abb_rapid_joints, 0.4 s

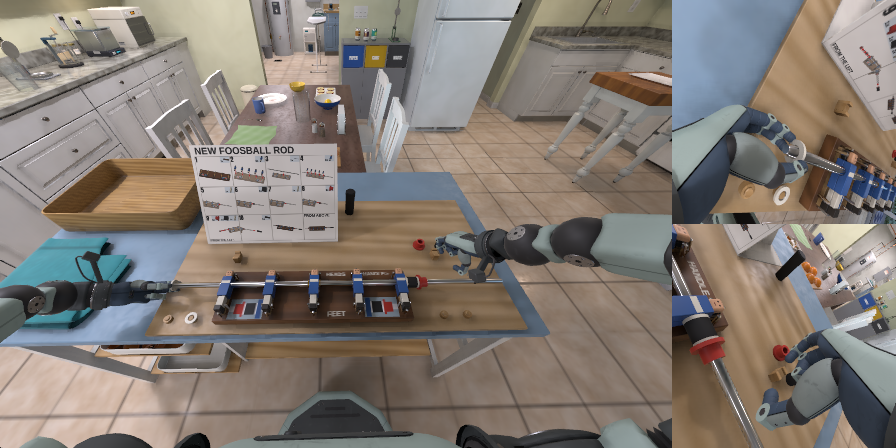R joints 165 42 -5 128 11 0 -53, 441 -290 934, -1 -1 -100, 94 35 -1, 24, tips 14 14 91, 14 65 92, 5 36 62, -8 34 55. L joints 136 81 11 78 23 -64 10, 415 415 880, 5 -100 0, -44 -3 90, 22, tips 13 -22 104, 20 -57 105, 6 -56 104, -9 -36 47. Torso joints 680. Base. Camera 132 -1 1413, 68 -2 -73, -2 -100 0
T_ROB_R: MoveAbsJ [164.7,42.3,-5.5,128.1,11.4,0.1,-52.6], vmax, fine, tool0;
T_ROB_R: g_MoveTo 24.4;
T_ROB_R: Set_thumb [13.8,13.6,90.8];
T_ROB_R: Set_index [13.6,64.8,91.5];
T_ROB_R: Set_middle [5.3,36.4,62.1];
T_ROB_R: Set_ring [-8.4,33.7,55.4];
T_ROB_L: MoveAbsJ [136.4,81.5,10.9,78.3,23.4,-64.1,9.9], vmax, fine, tool0;
T_ROB_L: g_MoveTo 22.0;
T_ROB_L: Set_thumb [12.9,-21.9,104.4];
T_ROB_L: Set_index [19.5,-57.2,105.0];
T_ROB_L: Set_middle [5.6,-55.8,104.5];
T_ROB_L: Set_ring [-8.7,-36.3,46.9];
Set_torso [679.9];
Set_base [0.0,0.0,0.0];

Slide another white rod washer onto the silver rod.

T_ROB_R: g_MoveTo 24.2;
T_ROB_R: Set_thumb [13.7,13.7,90.8];
T_ROB_R: Set_middle [5.3,36.1,62.4];
T_ROB_R: Set_ring [-8.4,33.7,55.5];
T_ROB_L: MoveAbsJ [136.6,81.6,10.8,78.4,23.6,-64.0,9.8], vmax, fine, tool0;
T_ROB_L: g_MoveTo 24.2;
T_ROB_L: Set_thumb [12.9,-20.9,104.4];
T_ROB_L: Set_index [19.6,-58.4,105.1];
T_ROB_L: Set_middle [5.6,-56.8,104.5];
T_ROB_L: Set_ring [-8.6,-35.5,47.3];
Set_base [0.0,0.1,0.0];
